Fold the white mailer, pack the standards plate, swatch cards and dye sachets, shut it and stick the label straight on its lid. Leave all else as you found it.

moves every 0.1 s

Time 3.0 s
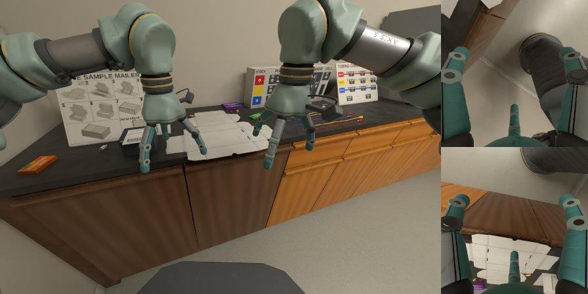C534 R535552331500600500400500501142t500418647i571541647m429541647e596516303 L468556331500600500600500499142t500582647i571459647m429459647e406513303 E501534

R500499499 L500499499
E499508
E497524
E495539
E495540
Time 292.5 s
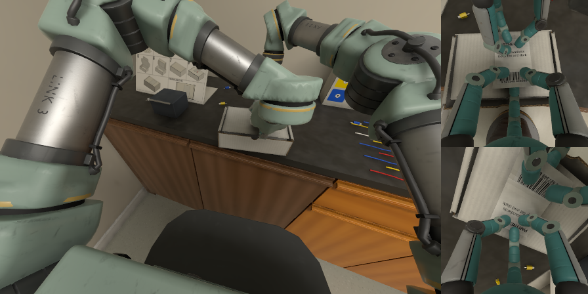C546 R535573367498599486402500518013t500484647i513508647m488506645e564522310 L534569346513570570593466516022t500518647i516491647m482490648e462503322 E513546

Rm480512508 L499498493m501502499
Lm502502498
hold
Rm479512508 Lm502502498
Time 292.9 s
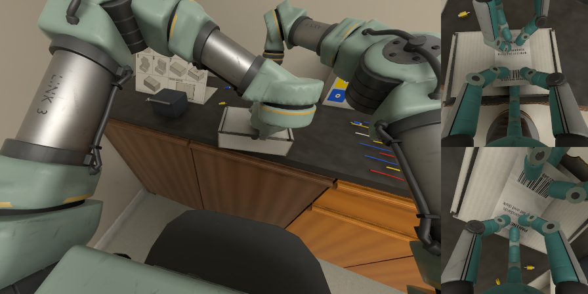C546 R535573367498599486402500518014t500484647i513508647m488506646e565522310 L534569345513570571593466516021t500518647i516491647m483490647e463502321 E513546

Rt500497502 Lm502502498
Rm478513507
Rt500498501 L500498496
L499497493
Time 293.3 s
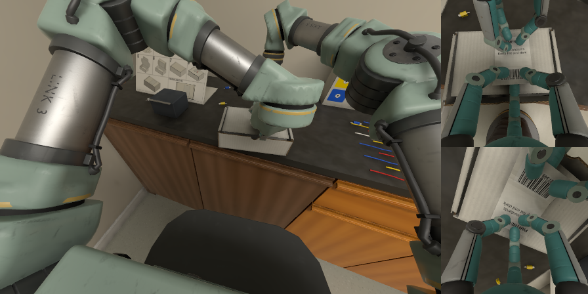C546 R535573367498599487402500518014t500484647i513508647m488507646e565522310 L534569345513570570593466516020t500518647i516491647m484491646e463502321 E513546

Rm477513507 L498497490
L498495487
Rm476514507 L498493484m501501499
Rt500498500 L498491486m500499501
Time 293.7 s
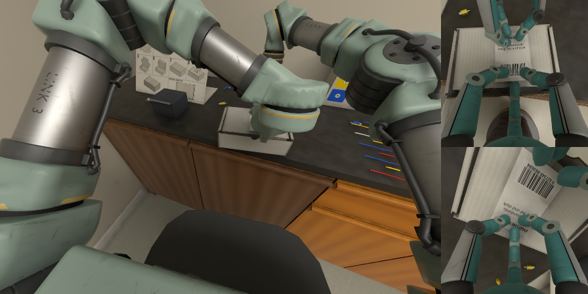C546 R535573367498599487402500518015t500483648i513508647m488507646e565522310 L533568341514570571593466516020t500518647i516491647m485492646e463501320 E513546

Rt500499500 L498493490m499499501
Rt500500499
Rt500502500m476514507
Rt500502499 L499499500
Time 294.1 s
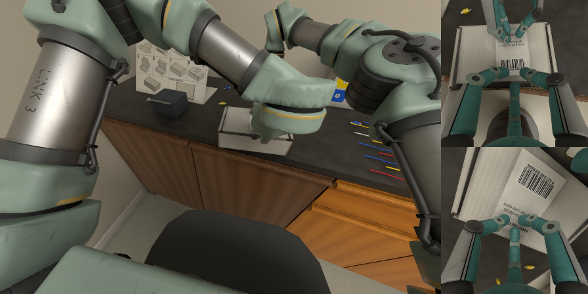C546 R535573367498599487402500518015t500483647i513508647m488507646e565522310 L533566339513570570593466516020t500518647i516491647m484491646e463499319 E513546

hold
hold
Rm475514507
L497497500t500503500i502498500m498498500
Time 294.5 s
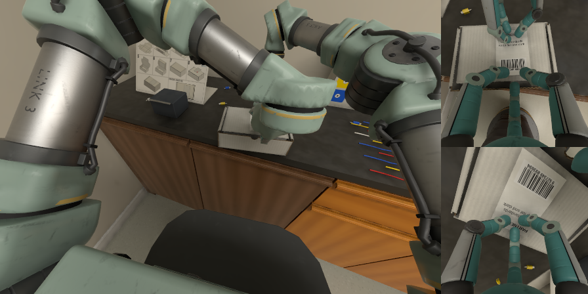C546 R535573367498599487402500518014t500484646i513508647m488507646e565522310 L533566339513570570593466516020t500518647i516491647m484491646e463499319 E513546

L483488501500499499500
R499506499t500497500i503501500m471516506 L468477501499498499500t500504500i503498500m497498500
R498499495503499499500 L455470501498497499500m497498500
R497491490507499498500t500496500i504502500m469516505 L451469502498497499500t500503500i504498500m496498500
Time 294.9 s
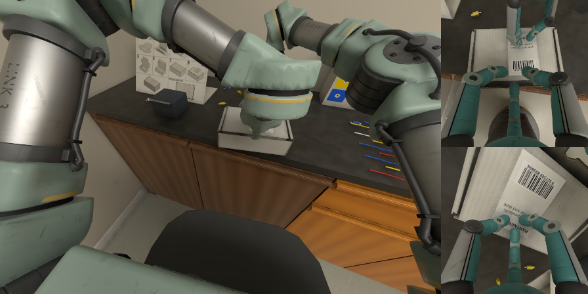C546 R535573367498599487402500518019t500482646i515509647m484509647e565522310 L524560339513570570592465518028t500522647i519489647m481489646e453495318 E513546

R495491482509500498500m471515504 L449471504
R494495475508500498500t500498500m482510501 L449473505t500504500i504498500m497498500
R494501474506500499500m508496499 L448475505500499500500
R495505478505500500500m521489497 L447476506t500504500i503498500m497498500
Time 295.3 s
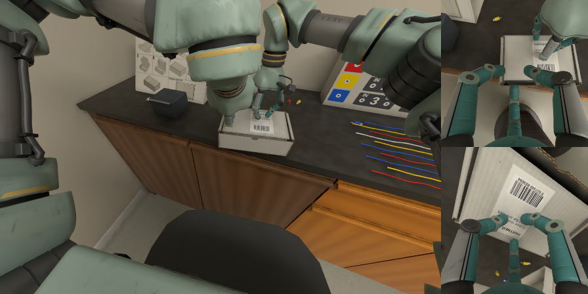C546 R534571360501600496402501518043t500480646i517510647m458524651e577517305 L509552340512571569592465520035t500526647i522487647m478487646e431493313 E513546

R497510487m522488496 L447476507
R498512495m514492496 L447477509t500503500i503498500m497498500
R500510499m507496498 L448477509
Rm504498499 L452479508m498499500
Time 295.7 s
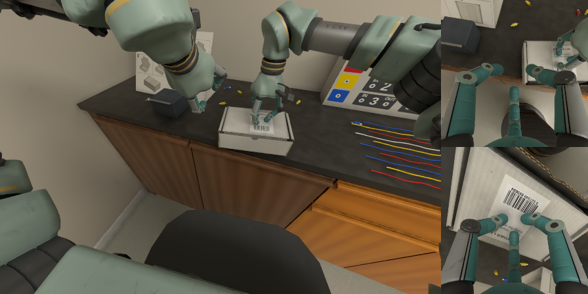C546 R533574357500600501402500518026t500479646i518510647m480511646e581519305 L487543343512571569591465520043t500530647i526485647m475485647e410495306 E513546

Rm504499500 L467485505
R501505497m504499500
R501497494m504499500
R501489489t500501500
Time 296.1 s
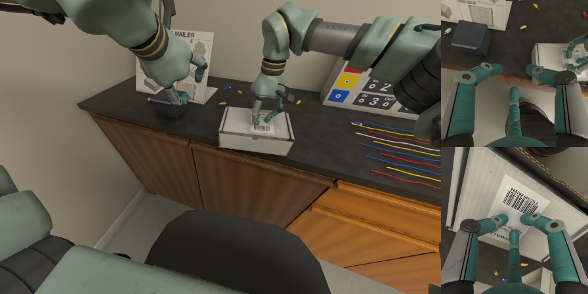C546 R533574357500600501402500518024t500480646i517510646m483510646e582519305 L479539345512571569591465520044t500530647i526485647m474485647e401498302 E513546

R499487481t500506498i491495496m508496497 L502498499
R496489476t500514494i481489490m516491491
R495499476t500499501i501500501m498501501
R496506482
